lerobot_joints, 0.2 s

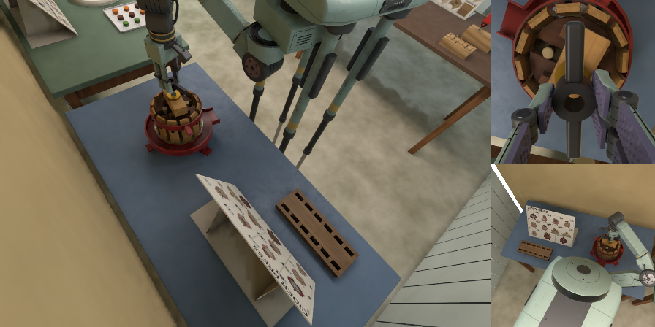R joints 72 113 -58 121 -53 102 -56, 553 -11 289, 0 -1 -100, 90 44 0, 34. Torso joints 620. Base. Camera 695 585 840, -33 -39 -86, -87 48 12
{"j1.pos": 71.8, "j2.pos": 113.4, "j3.pos": -58.0, "j4.pos": 121.3, "j5.pos": -53.1, "j6.pos": 102.3, "j7.pos": -55.7, "grip.pos": 28, "t1.pos": 619.6, "forward.pos": 0.0, "left.pos": 0.0, "turn_left.pos": 0.0}

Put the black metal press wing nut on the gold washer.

{"j1.pos": 71.9, "j2.pos": 112.7, "j3.pos": -58.3, "j4.pos": 121.6, "j5.pos": -53.3, "j6.pos": 102.3, "j7.pos": -56.2, "grip.pos": 0, "t1.pos": 619.7, "forward.pos": 0.0, "left.pos": 0.0, "turn_left.pos": 0.0}
